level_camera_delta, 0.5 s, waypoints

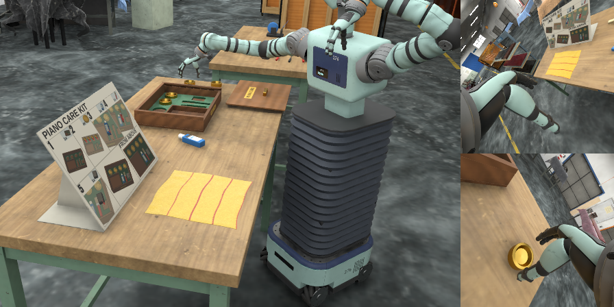R -174 677 2191, -1 100 9, -100 0 -8, 72, tips 13 -3 104, 18 81 105, 3 82 106. L 341 322 1375, -1 100 0, 65 1 76, 81, tips 13 10 103, 18 -89 104, 3 -90 105. Base. Camera 725, 2 45 89, 100 -4 0

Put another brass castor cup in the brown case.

R502529497500501500500t500500500i500500500m500500500 L500500500 B500500500
